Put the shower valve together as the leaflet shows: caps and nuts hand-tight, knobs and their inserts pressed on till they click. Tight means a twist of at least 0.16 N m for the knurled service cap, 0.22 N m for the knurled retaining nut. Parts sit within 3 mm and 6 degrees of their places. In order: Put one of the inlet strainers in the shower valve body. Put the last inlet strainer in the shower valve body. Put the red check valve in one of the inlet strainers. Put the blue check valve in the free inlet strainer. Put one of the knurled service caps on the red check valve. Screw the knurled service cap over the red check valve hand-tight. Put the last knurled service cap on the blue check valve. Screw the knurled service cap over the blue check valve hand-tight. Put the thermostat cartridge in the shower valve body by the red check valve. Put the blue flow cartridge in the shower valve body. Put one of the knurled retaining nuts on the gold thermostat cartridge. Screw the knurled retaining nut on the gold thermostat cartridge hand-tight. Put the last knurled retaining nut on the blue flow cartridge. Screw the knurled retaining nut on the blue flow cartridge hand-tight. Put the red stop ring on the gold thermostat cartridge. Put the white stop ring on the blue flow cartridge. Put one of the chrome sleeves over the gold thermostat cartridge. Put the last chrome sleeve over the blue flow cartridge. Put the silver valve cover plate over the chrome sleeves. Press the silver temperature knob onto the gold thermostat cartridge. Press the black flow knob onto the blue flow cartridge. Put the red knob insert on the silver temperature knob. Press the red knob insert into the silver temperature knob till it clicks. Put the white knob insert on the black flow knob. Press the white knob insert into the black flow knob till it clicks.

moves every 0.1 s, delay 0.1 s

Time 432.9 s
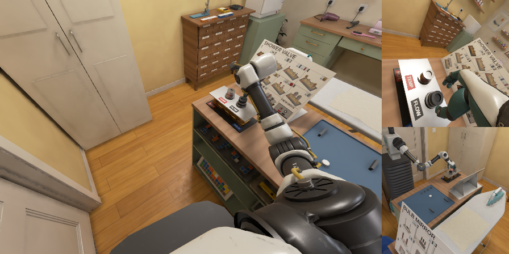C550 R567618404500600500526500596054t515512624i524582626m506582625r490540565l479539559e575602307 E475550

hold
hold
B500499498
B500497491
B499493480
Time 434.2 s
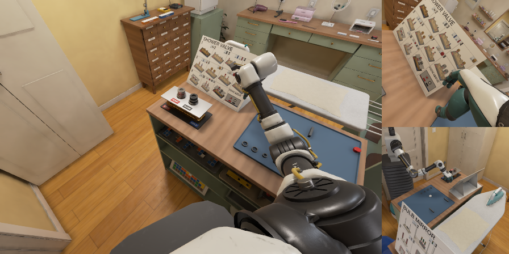C550 R567618404500600500526500596054t515512624i524582626m506582625r490540566l479539559e576602307 E475550

B495472421
B495472419
B496472421
B496473425
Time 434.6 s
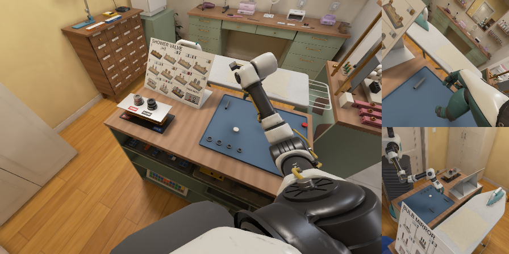C550 R567618404500600500526500596054t515512624i524582626m506582625r490540566l479539559e571602309 E475550

B496474428
B496477435
B497480442
B498482450
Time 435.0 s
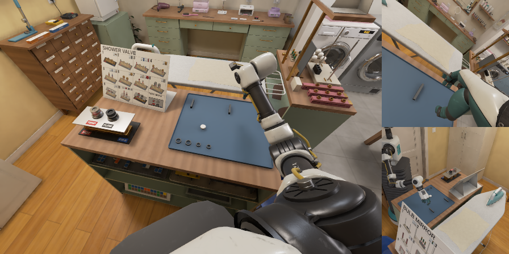C550 R567618404500600500526500596054t515512624i524582626m506582625r490540566l479539559e574602307 E475550

B498486460
B499489470
B499493480
B500497491
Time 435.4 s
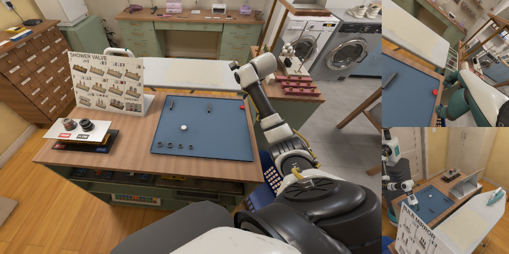C550 R567618404500600500526500596054t515512624i524582626m506582625r490540566l479539559e574602307 E475550

hold
hold
hold
hold
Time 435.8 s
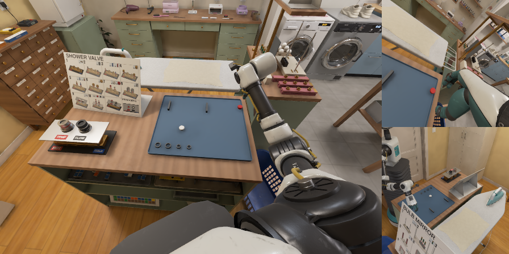C550 R567618404500600500526500596054t515512624i524582626m506582625r490540566l479539559e575602307 E475550

hold
hold
hold
hold
R501498505500495500500t500505500i500495500m500495500
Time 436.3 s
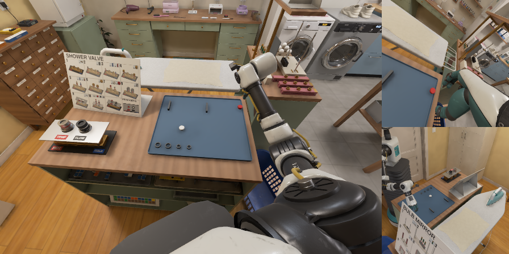C550 R567618404500600500526500596054t515512624i524582626m506582625r490540566l479539559e575602307 E475550

R503498512500489500500
R505498519500484500500t500501500i500499500m500499500
R506499523501481500500t500508499i500496499m500497499r500500499
R506504524501480500500t500499500i500499500m500499500r500500501
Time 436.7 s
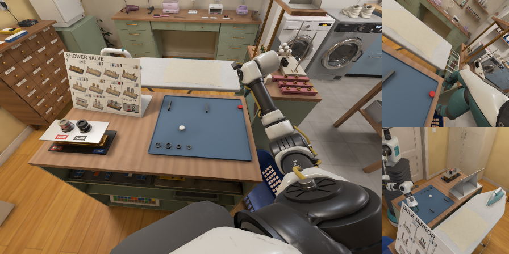C550 R568618410500600499511501599047t515516624i524578626m506578625r490540566l479539559e574598312 E475550

R505512521501482500500t500507499i500495499m500496499r500500499
R503527513500488500500t500498500i500501500m500500501r500500501
R501539505501494500500i500501500
R500548500t500497501
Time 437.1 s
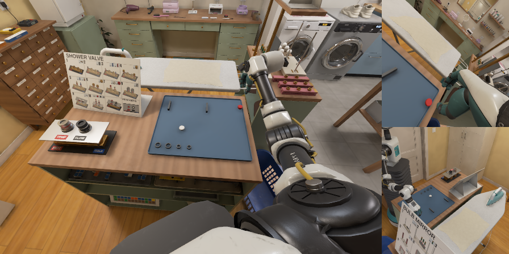C550 R571628417500600499489500599042t515519624i524576625m506576625r490540566l479539559e570596315 E475550

R500547498
R500538498
R499527498500500499500
R499514499
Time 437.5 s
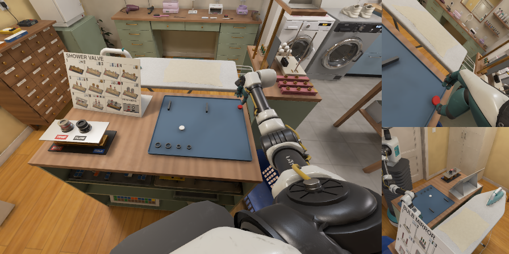C550 R571643417500600500489500599044t515517625i524577625m506577626r490540566l479539559e567600313 E475550

R499505499
hold
hold
hold
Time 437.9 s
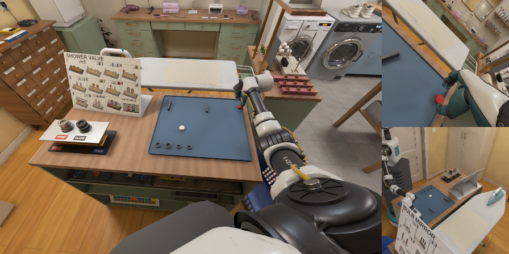C550 R571646417500600500489500599044t515517625i524577625m506577626r490540566l479539559e566600314 E475550

hold
hold
R500497498
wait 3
R503506497
R506514496
R506518496500500501500
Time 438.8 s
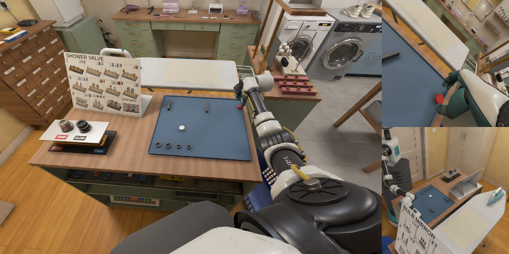C550 R572648417500600500489500599044t515517625i524577625m506577626r490540566l479539559e567601313 E475550

R502514497
R500507498
R499501498
R499498498
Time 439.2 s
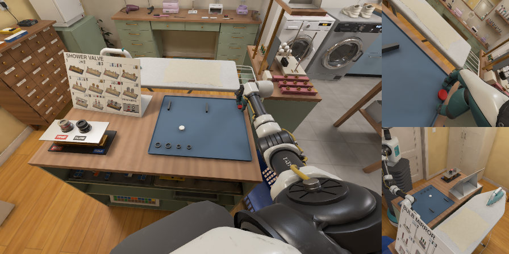C550 R573653416499600500489500599044t515517625i524577625m506577626r490540566l479539559e566601313 E475550

Rt500506500i500495500m500494500
hold
Rm500494500
Rt500505500i500495500m500494500
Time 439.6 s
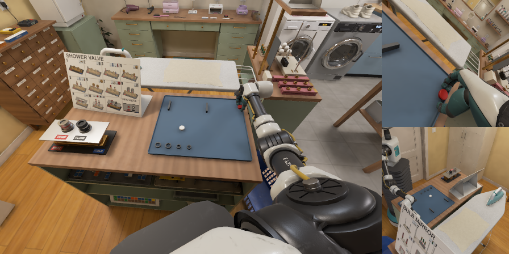C550 R573653416499600500489500599034t515522625i524572625m506571626r490540566l479539559e566601313 E475550

Rt500504500m500494500
Rt500504500i500495500m500494500
Rt500505500i500495500m500494500
Rt499505500i500495500m500494500
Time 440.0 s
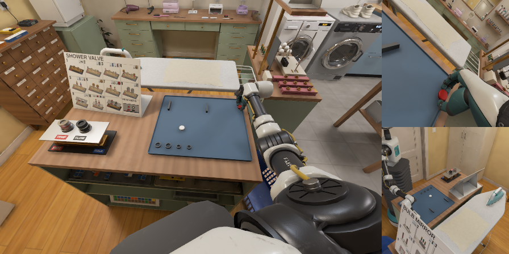C550 R573653416499600500489500599024t516526625i524566625m506565626r490540566l479539559e566601313 E475550

Rt499500500i500495500m500499499
Rt500504499i500499500m500497499
Rt501512497i499497499m500494497r500500498l500501499
Rt502518495i499495498m500491497r500500497l500500497
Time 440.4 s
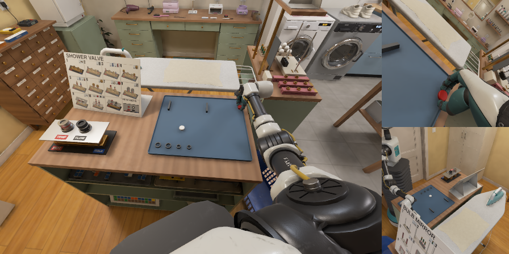C550 R573653416499600500489500599021t515527625i524565625m506563626r490540565l479539559e566601313 E475550

Rt501514496i499495498m500493497l501500497
Rr500500497l501500497
R499492499r500500497l501501497
R499483499
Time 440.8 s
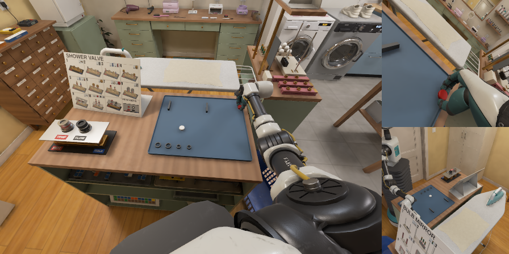C550 R573653416499600500489500599021t516528624i524565625m507563626r490540562l479539555e566601313 E475550

R500470499r500500497l500500498
R500458498l500500498
R499450498r500501497
R499446498
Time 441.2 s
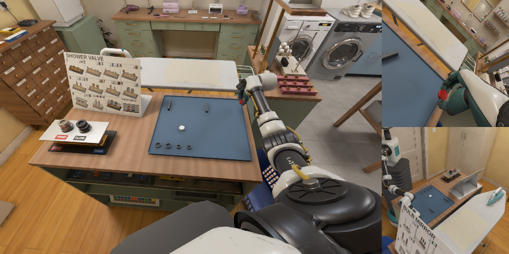C550 R573639417500600500489500599021t516528624i524565625m507563626r490540559l479540553e571599313 E475550

R496448495500500500500t501514497i499494499m499492497r500501498l500501499
R492450490
R485461483500501500500t501515496i499494498m499491497r499501498l500501499
R479475476t501517495i499493498m500491496l500501499
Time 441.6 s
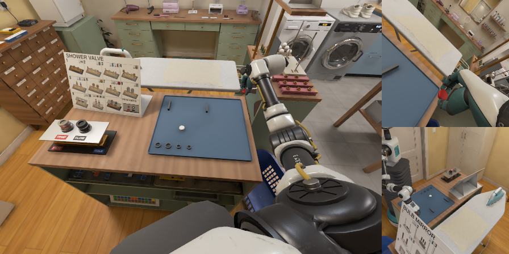C550 R570620413500600501490499599020t516528625i524565625m506563626r490541557l479541552e575596312 E475550

R478489475500501500500i499492497m500490496r499501499
R481495478r500501499
R487498486
R494499493499500500500
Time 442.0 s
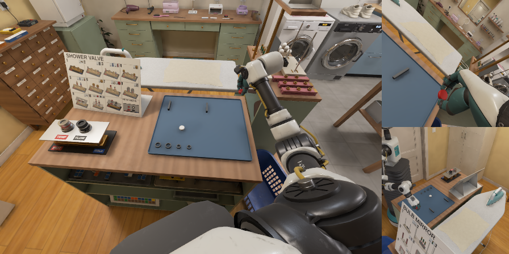C550 R563618406500600501491499600020t516528625i524564625m506563626r490543556l478542551e579599308 E475550

hold
hold
R499498499
hold
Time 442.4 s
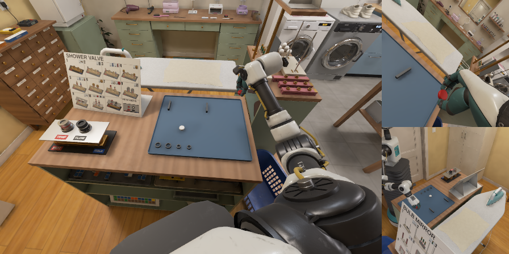C550 R562618405500600500491500600020t516528625i524564625m506563626r490543556l478542551e579599307 E475550

B500501503
B501505510
B501510521
B501515533
B502520543
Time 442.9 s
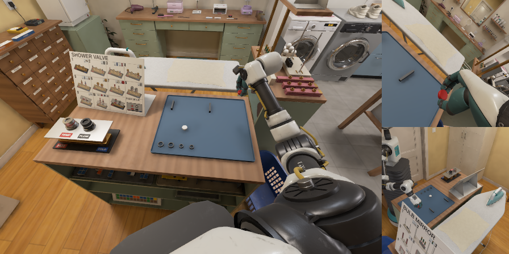C550 R562618405500600500491500600020t516528625i524564625m506563626r490543556l478542551e575599308 E475550

B502524553
B502528560
B502531568
B502533573
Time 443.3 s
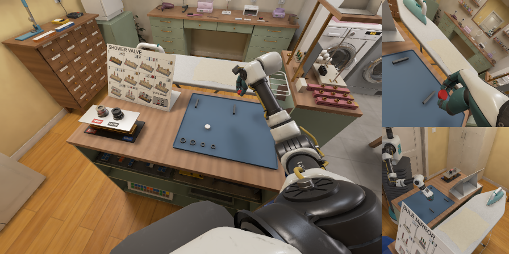C550 R562618405500600500491500600020t516528625i524564625m506563626r490543556l478542551e574599309 E475550

B502535577
B502537579
B502536578
B502535577
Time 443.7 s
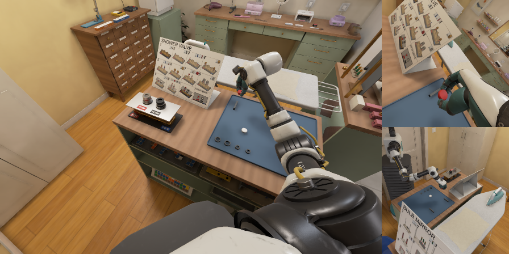C550 R562618405500600500491500600020t516528625i524564625m506563626r490543556l478542551e575599309 E475550

B502534574
B502531568
B502529563
B502525554
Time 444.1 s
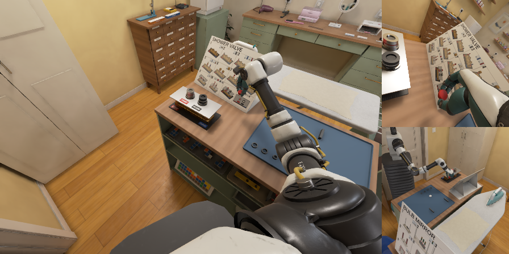C550 R563618405500600500491500600020t516528625i524564625m506563626r490543556l478542551e577599308 E475550

B502521546
B501516536
B501512525
B501506513
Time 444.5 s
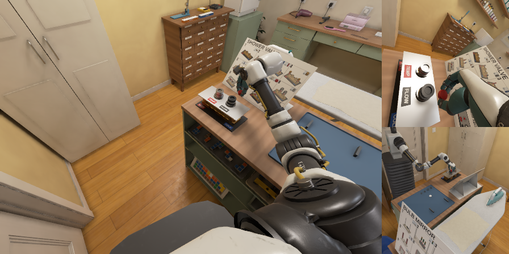C550 R563618405500600500491500600020t516528625i524564625m506563626r490543556l478542551e580599307 E475550

hold
hold
hold
hold
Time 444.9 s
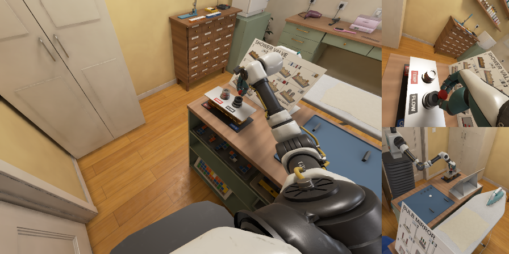C550 R563618405500600500491500600020t516528625i524564625m506563626r490543556l478542551e579599307 E475550

hold
hold
hold
hold
